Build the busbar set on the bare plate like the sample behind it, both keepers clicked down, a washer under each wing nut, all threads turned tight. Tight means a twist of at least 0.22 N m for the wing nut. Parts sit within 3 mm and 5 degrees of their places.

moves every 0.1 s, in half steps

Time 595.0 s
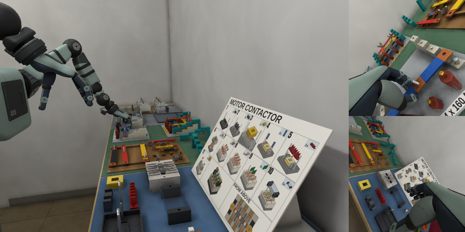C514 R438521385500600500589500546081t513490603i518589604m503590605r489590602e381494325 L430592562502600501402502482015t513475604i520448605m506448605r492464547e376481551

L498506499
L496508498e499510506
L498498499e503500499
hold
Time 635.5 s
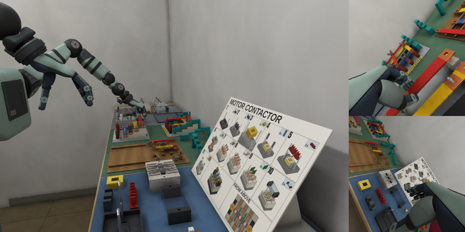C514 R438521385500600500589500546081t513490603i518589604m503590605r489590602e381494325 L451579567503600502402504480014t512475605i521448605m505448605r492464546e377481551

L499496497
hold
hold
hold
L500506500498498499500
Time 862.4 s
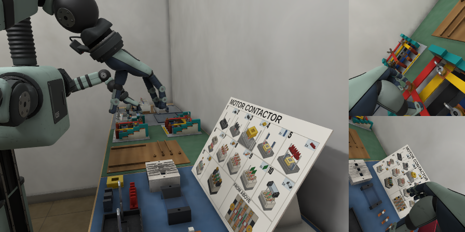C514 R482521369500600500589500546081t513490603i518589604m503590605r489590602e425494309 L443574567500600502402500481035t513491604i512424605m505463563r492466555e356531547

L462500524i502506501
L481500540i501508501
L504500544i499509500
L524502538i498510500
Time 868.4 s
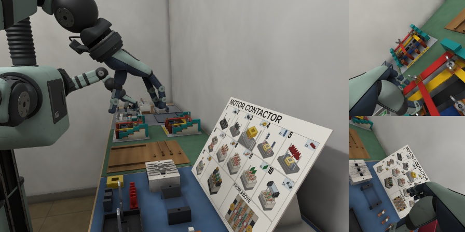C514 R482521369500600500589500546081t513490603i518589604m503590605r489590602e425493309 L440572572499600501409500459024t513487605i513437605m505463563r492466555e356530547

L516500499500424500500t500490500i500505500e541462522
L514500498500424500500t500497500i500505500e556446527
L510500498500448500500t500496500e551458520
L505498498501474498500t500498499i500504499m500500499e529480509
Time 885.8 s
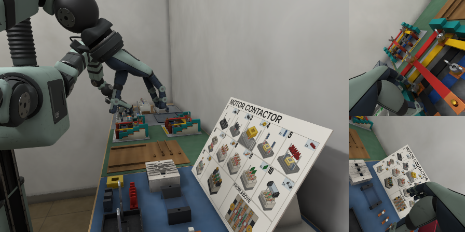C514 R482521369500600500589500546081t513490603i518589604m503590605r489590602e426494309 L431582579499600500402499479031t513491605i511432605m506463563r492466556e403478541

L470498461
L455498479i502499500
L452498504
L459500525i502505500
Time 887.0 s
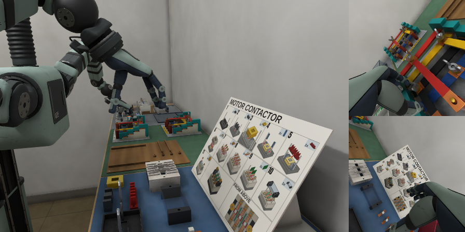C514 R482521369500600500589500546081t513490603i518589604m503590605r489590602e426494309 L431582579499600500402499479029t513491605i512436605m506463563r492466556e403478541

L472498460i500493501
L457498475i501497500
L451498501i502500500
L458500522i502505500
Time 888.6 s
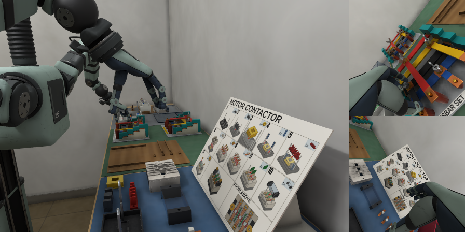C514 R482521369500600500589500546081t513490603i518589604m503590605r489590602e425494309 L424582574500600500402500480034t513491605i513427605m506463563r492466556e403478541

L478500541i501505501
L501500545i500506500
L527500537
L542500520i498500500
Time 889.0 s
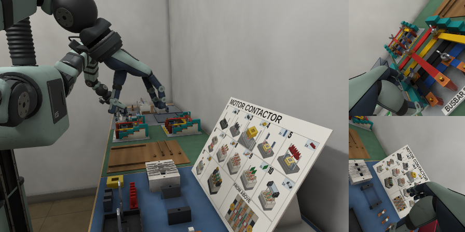C514 R482521369500600500589500546081t513490603i518589604m503590605r489590602e425494309 L424582583500600500402500480030t513491605i514435605m506463563r492466556e401481543

L545500495
L537500473i499495500
L518498458i499493500
L496498452i500493500
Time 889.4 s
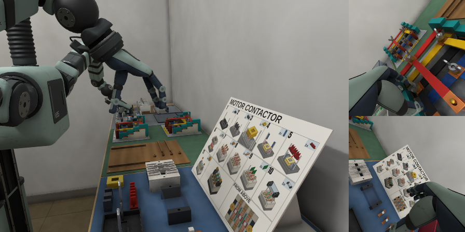C514 R482521369500600500589500546081t513490603i518589604m503590605r489590602e426494309 L431582579499600500402499479031t513491605i512433605m506463563r492466556e405479541

L471498462i501495500
L455498479
L453498502
L458500524i501505501
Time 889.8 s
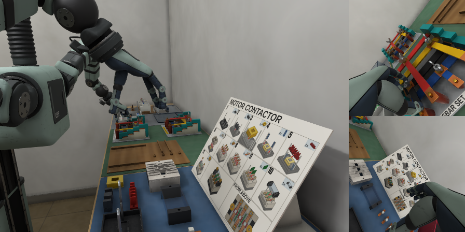C514 R482521369500600500589500546081t513490603i518589604m503590605r489590602e425494309 L424582575500600500402500480035t513491605i513423605m506463563r492466556e403478541

L477500540i500507501
L500500547i499509500
L523500540i499509500
L535500528i496508499
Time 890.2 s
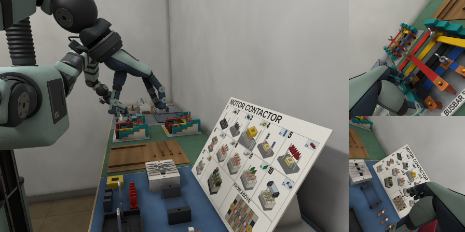C514 R482522368500600501589500546081t513490603i518589604m503590605r489590602e425494309 L425582581500600499402500481032t513491605i518430606m506463563r492466556e401481543

L538502509i494504499
L533502491
L514500476i494493500
L493498468i497493501
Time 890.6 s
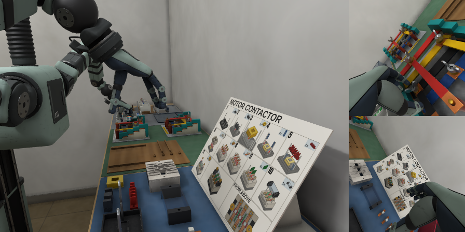C514 R482521369500600500589500546081t513490603i518589604m503590605r489590602e426494309 L431582579499600500402499480029t513491605i512435605m506463563r492466556e405479541

L487486476i500495501
L493474488
L497480496i502499500
hold
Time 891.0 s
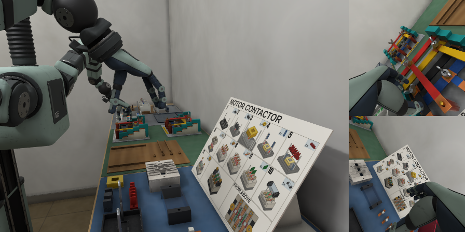C514 R482521369500600500589500546081t513490603i518589604m503590605r489590602e425494309 L429579576500600500402500480032t513491605i512431606m506463563r492466556e405476539

hold
hold
hold
hold
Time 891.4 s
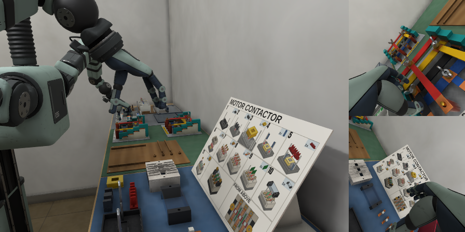C514 R482521369500600500589500546081t513490603i518589604m503590605r489590602e425494309 L429579576499600500402499480032t513491605i513431605m506463563r492466556e405476539

L498498499501482498500t500497500i500503500
L502498501501460498500t500494500i500507500
L504496502500440500500t500490500i500510500
L505496503500426500500t500489500i500511500
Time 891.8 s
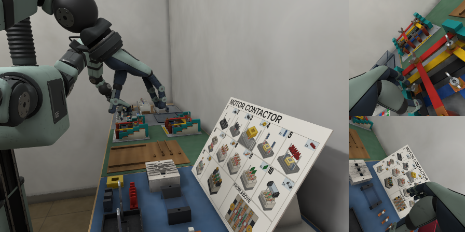C514 R482521369500600500589500546081t513490603i518589604m503590605r489590602e425494309 L430579576500600500414500449021t513485605i513438606m506463563r492466556e408473536

L505498503500418500500t500498500i500502500
L505498504500414500500t500493499i500507499m500500499r500500499
L505498504500414500500t500499500i500503500m499500500r499500500
L505498504500414500500t500495500r499500500
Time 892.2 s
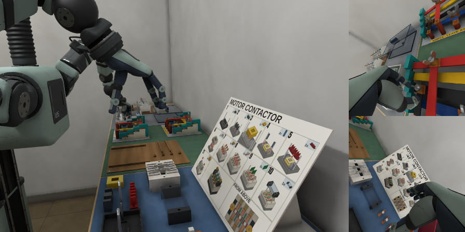C514 R482521369500600500589500546081t513490603i518589604m503590605r489590602e425494309 L431579577499600500460500408013t513479605i513444605m505463562r491466555e421469525

L505500504498412499500t500496499i500504499r500500499
L505500504500412500500t500499500i500501500r501500500
L505498504500412500500t500499500
L502498505500414500500r500500501
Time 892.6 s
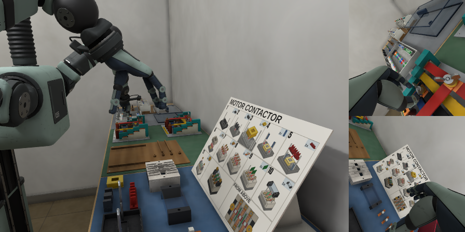C514 R482522369500600500589500546081t513490603i518589604m503590605r489590602e425494309 L432578578499600500522500402010t513477604i513445605m505463562r492466555e435472514

L502498505500414500500
L502498505502414501500
L502500505500418500500
L502500505500422500500
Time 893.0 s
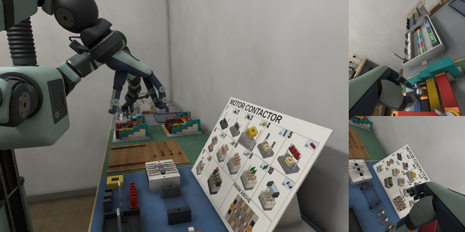C514 R482521369500600500589500546081t513490603i518589604m503590605r489590602e425494309 L433578579499600500575501433010t513477605i513445605m505463562r491466556e440478514

L501498503499434502500
L499502502499448502500
L497516501500470500500
L498530499
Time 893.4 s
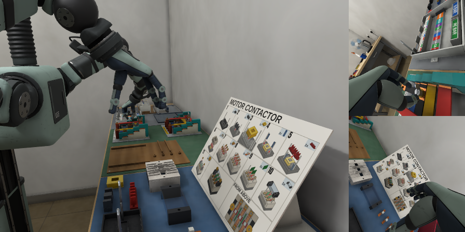C514 R482521369500600500589500546081t513490603i518589604m503590605r489590602e425494309 L434580580498600500592502460010t513477605i513445605m505463562r491466556e440483519

L498532499
L498524499
L498512499
hold
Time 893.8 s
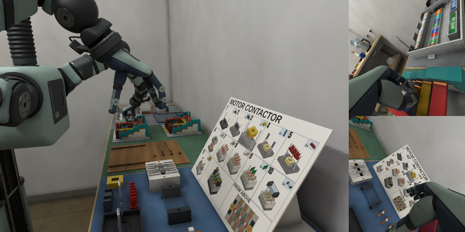C514 R482521369500600500589500546081t513490603i518589604m503590605r489590602e425494309 L434585580498600500592501460009t512476604i513445605m505463562r491466556e441487521

hold
L497502501t500498500i500502500
L497504501t500495500i500505500
L497502501i500505500
L497500501500508500500t500495500i500502500
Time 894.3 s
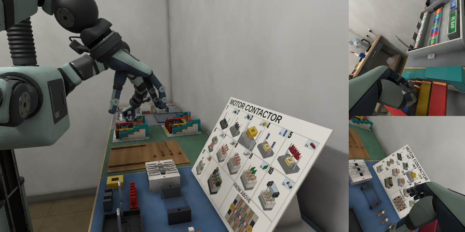C514 R482521369500600500589500546081t513490603i518589604m503590605r489590602e425494309 L433585580498600500592501460005t513472605i513447606m505463562r491466556e441487521

L498500499498544499500t500495500i500500499
L498500499498582499500t501495498i501507498r500500499
L498498499500600500500t501491496i502513496m501500497r500500498
L498498499501604498500t501487495i503518495
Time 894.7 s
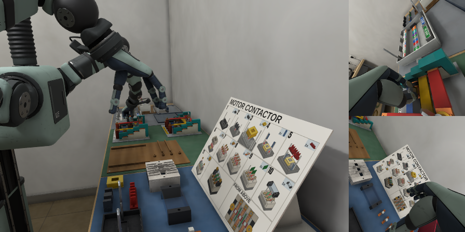C514 R482522369500600500589500546081t513490603i518589604m503590605r489590602e425494309 L433586580498600499561501421003t514471604i513448606m505463562r491466555e441482516

L500498500499606497500t499489496i502514495r500500497
L499498502500604500500t498493498i501509497m500500497e473480516
L499498502500602500500t498495499i501507498r500500498
L499496502501598498500t498494498m500500497r500500498
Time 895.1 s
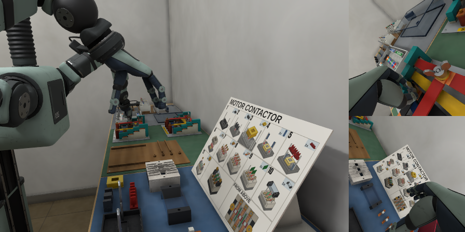C514 R482521369500600500589500546081t513490603i518589604m503590605r489590602e425494309 L433586580497600499490499400004t514472604i513449605m506463558r491466552e435478520

L499496502501596498500m500500497r500500498
L497496501500596500500t498492498r500500498
L498496499500600500500t499491497i502509497m500500498r500499498
L498498499500606500500t498489497i502510497m500500498r500499498
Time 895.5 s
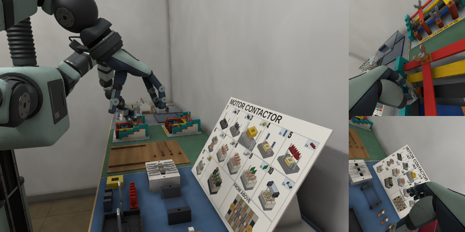C514 R482521369500600500589500546081t513490603i518589604m503590605r489590602e425494309 L433586580498600500428498430004t514472605i513449606m506463555r491466550e420478533

L497498496500606500500t498488496i502512496m500500498
L497496496498608499500t497487495i502513495r500499498
L495498496497608501500t497486495i503515494m500499499
L495498496499608502500t496487495
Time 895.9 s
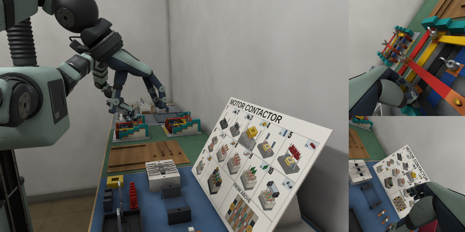C514 R482521369500600500589500546081t513490603i518589604m503590605r489590602e425494309 L434586580498600500400498500003t516471604i513449606m506463554r491465548e411488544

L496498494499606502500t495487495i503516494r500499499e460558538
L494498493497606501500m500500499e447562537
L492498494498588499500e457556526
L491498496500560500500
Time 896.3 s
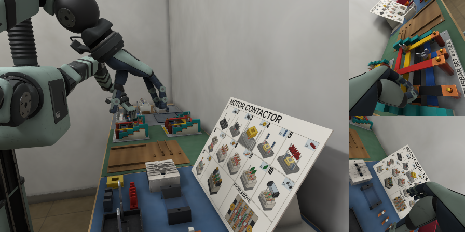C514 R482521370500600500589500546081t513490603i518589604m503590605r489590602e425494309 L434586581499600500426499567002t518470604i513448606m506462553r491464547e402500551

L492498494499540502500t492489496i503517494
L495496496500498500500
L495496496t489489496i503518494
hold
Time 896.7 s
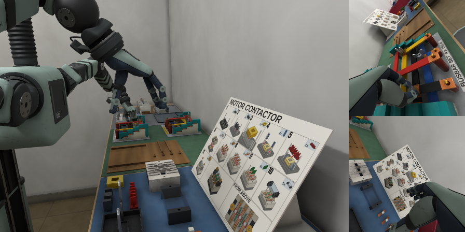C514 R482521369500600500589500546081t513490603i518589604m503590605r489590602e425494309 L434586581500600501431500572002t517469604i513447606m506462552r491464547e401502552

hold
hold
L497498496500500500500
hold
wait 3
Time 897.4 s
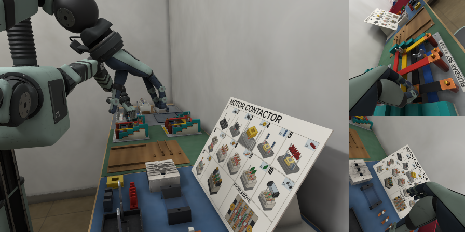C514 R482521369500600500589500546081t513490603i518589604m503590605r489590602e425494309 L434586581500600501431500572002t517469604i513447606m506462552r491464547e401502552

L497496496499488502500t495495498i502510497
L498496495500478500500t500499500i500501500
L498496495500472500500t500501500i500499500
L499492497500472500500
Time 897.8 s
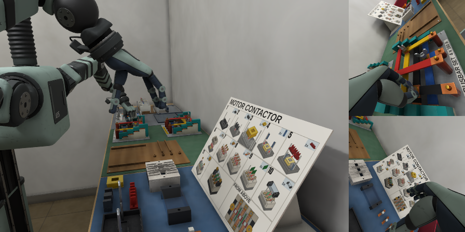C514 R482521369500600500589500546081t513490603i518589604m503590605r489590602e425494309 L434585581500600501422500563004t517470604i512446606m506462552r491464547e402499551

L499472497500482500500t500501500i500499500
L500452491500488500500t500501500
L499450469498470499500t500504500i500497499
L496458447498444499500t500503500
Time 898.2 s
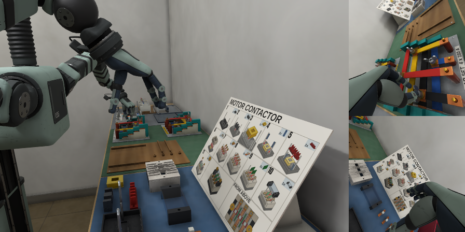C514 R482521370500600500589500546081t513490603i518589604m503590605r489590602e425494309 L434578578500600500413500550006t517472604i512445606m506462552r491464547e405489547

L491472430500430500500t498504500i500499499m500501504r500501504
L489488420500428500500t497503500i500501500m500502506r500503505
L487502425498432499500m500501507r500502506
L489512439498442499500t497501500m500501504r500501505
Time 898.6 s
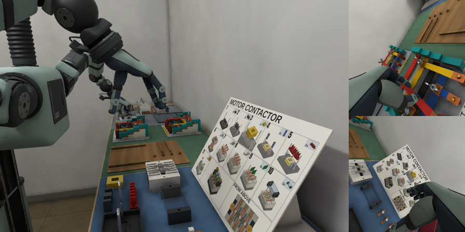C514 R482522369500600500589500546081t513490603i518589604m503590605r489590602e425494309 L432575563500600500400500501009t514476604i513444605m506464558r491466551e413473534

L493520459498460499500i500501500m500501503r500500504
L496524476500476500500t499501500m499500502
L496518489
Lm500499501
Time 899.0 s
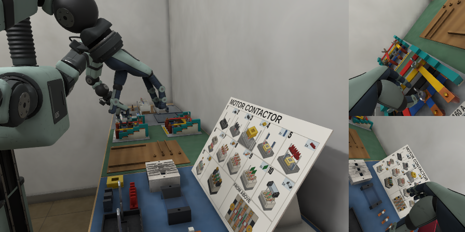C514 R482521369500600500589500546081t513490603i518589604m503590605r489590602e425494309 L431579557499600500402499480010t513476604i513444605m505464561r491466555e415473532

L498500499498500499500m500499501
Lm500499502
L498498499500500500500
Lt500502500i500499500
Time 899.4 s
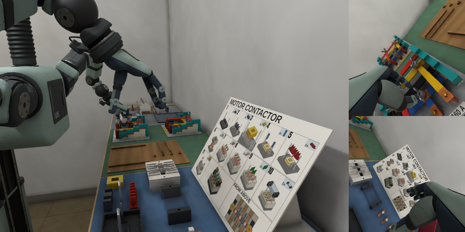C514 R482521369500600500589500546081t513490603i518589604m503590605r489590602e425494309 L431579556500600500402499480010t513477604i513444605m505463562r491466555e415473532

L493502501t500505500i500495500
L485504504t500508500i500492500
L479504508t500511500i500489500
L477502507t500510500i500490500
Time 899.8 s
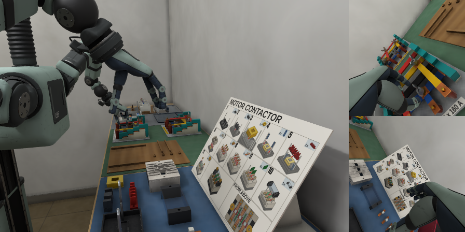C514 R482521369500600500589500546081t513490603i518589604m503590605r489590602e425494309 L429580557499600500402499480019t513482604i513439605m505463563r491466555e414474534

L477502507
L479502508t500504500
L480504506
L480504504
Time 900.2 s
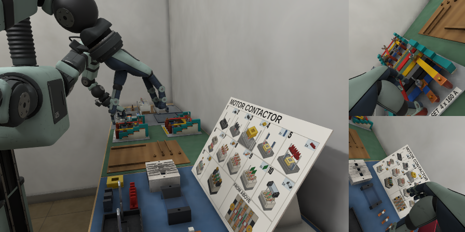C514 R482521369500600500589500546081t513490603i518589604m503590605r489590602e425494309 L424581559499600500402499480031t513490604i513431605m505463563r491466555e411475536

L487512505500498500500
L496520503
L515516496
L532506493
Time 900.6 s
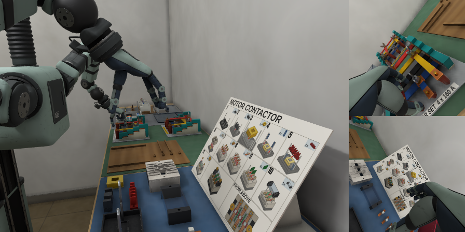C514 R482521369500600500589500546081t513490603i518589604m503590605r489590602e425494309 L424584559499600500402499479031t513491604i513431605m505463563r491466555e411477538

L529500476
L514498460
L489498457
L470498466
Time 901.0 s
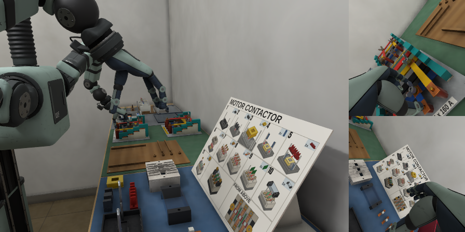C514 R482521369500600500589500546081t513490603i518589604m503590605r489590602e425494309 L427584553499600500402499479032t513491604i512429605m505463563r491466555e413476536

L455500483
L452500504i501503500
L461500526i501505500
L478500543i500507500
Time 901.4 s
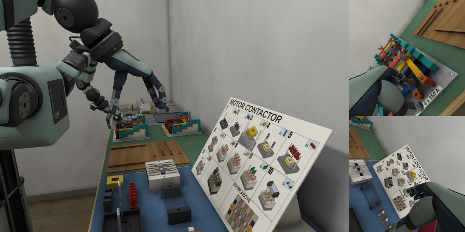C514 R482521369500600500589500546081t513490603i518589604m503590605r489590602e425494309 L420584553500600500402500479034t513491604i514426605m505463563r491466555e409477538

L503500546i499508500
L526500539
L542500518
L546500495500500500500i499497500
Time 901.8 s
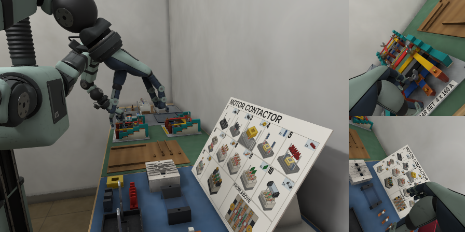C514 R482521369500600500589500546081t513490603i518589604m503590605r489590602e425494309 L423584560499600500402499479029t513491604i513437605m505463563r491466555e410477538

L535498472i499495500
L516498457i499493500
L491498454i500493500
L470498461
